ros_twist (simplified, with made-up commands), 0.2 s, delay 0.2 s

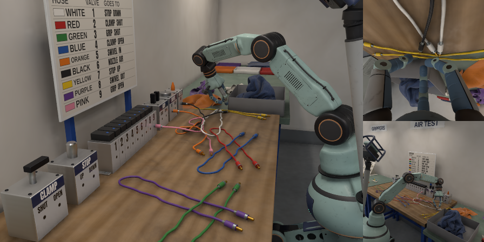R 441 -359 63, -34 -31 -89, 62 -79 3, 21, tips 0 -34 147, 10 6 146, -8 5 147. Base. Camera 179 1203 461, 28 -91 -30, -96 -29 -1

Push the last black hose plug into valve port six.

twist: {linear: {x: -0.005, y: 0.003, z: -0.021}, angular: {x: 0.00, y: 0.01, z: 0.31}}
gripper: {position: 0.021}
thumb: {thumb_x: 0.000, thumb_y: 0.000, thumb_z: 0.000}
index: {index_x: 0.000, index_y: 0.000, index_z: 0.000}
middle: {middle_x: 0.000, middle_y: 0.000, middle_z: 0.000}
cmd_vel: {linear: {x: 0.000, y: 0.000}, angular: {z: 0.00}}
